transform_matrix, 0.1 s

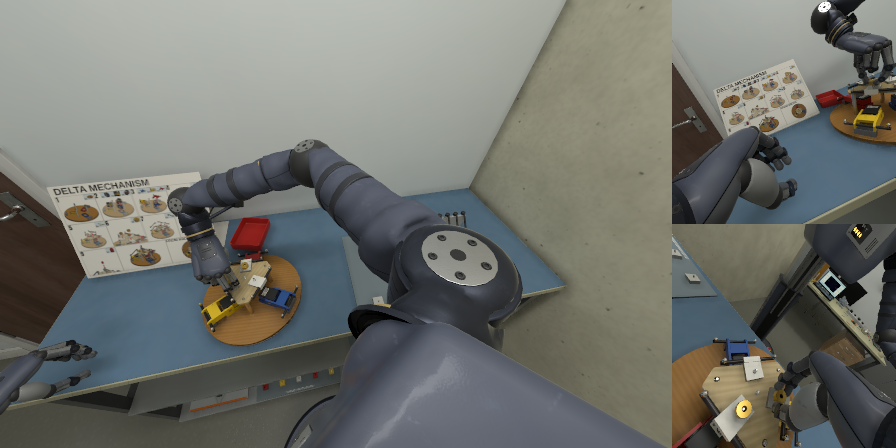R 502 -164 130, 0 0 -100, -90 44 0, 13, tips 15 32 124, 24 60 125, 6 59 125, -10 43 56, -22 42 51. L 612 143 101, -1 -47 -88, -68 65 -34, 20, tips 15 -30 124, 21 -64 126, 4 -64 125, -12 -65 122, -27 -67 110. Base. Head -55 46. Camera 96 -67 660, 40 -57 -72, -82 -57 0
right matrix: -0.443 -0.896 -0.001 0.502 -0.896 0.443 0.002 -0.164 -0.001 0.001 -1.000 0.130; gripper: 0.013; thumb: 0.015 0.032 0.124; index: 0.024 0.060 0.125; middle: 0.006 0.059 0.125; ring: -0.010 0.043 0.056; little: -0.022 0.042 0.051
left matrix: -0.736 -0.677 -0.006 0.612 -0.596 0.652 -0.468 0.143 0.321 -0.341 -0.884 0.101; gripper: 0.020; thumb: 0.015 -0.030 0.124; index: 0.021 -0.064 0.126; middle: 0.004 -0.064 0.125; ring: -0.012 -0.065 0.122; little: -0.027 -0.067 0.110
base: 0.000 0.000 0.000
head: -0.968 0.798

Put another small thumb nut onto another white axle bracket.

right matrix: -0.443 -0.896 -0.001 0.502 -0.896 0.443 0.001 -0.164 -0.001 0.001 -1.000 0.127; gripper: 0.000; thumb: 0.014 0.042 0.122; index: 0.023 0.056 0.124; middle: 0.006 0.053 0.122
left matrix: -0.736 -0.677 -0.006 0.613 -0.596 0.652 -0.468 0.143 0.321 -0.341 -0.884 0.101; gripper: 0.019; little: -0.027 -0.068 0.110
